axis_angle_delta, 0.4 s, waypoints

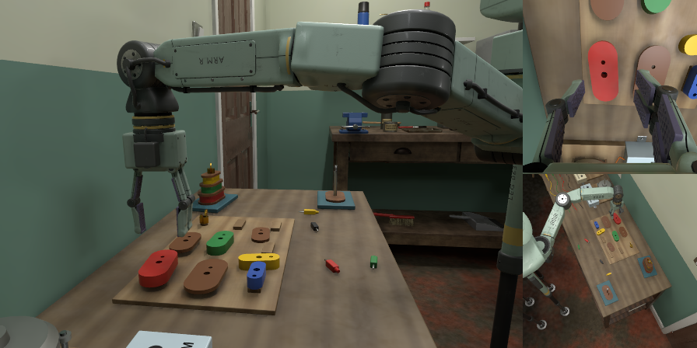R 838 62 902, -1 0 -100, -99 11 1, 62. Base. Camera 685 650 1098, -2 -98 -20, -100 2 -1

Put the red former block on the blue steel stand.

position: 1.3 -0.4 -2.4; rotation: 0.05 -0.14 0.99 3.1
base: 0.1 0.0 0.0
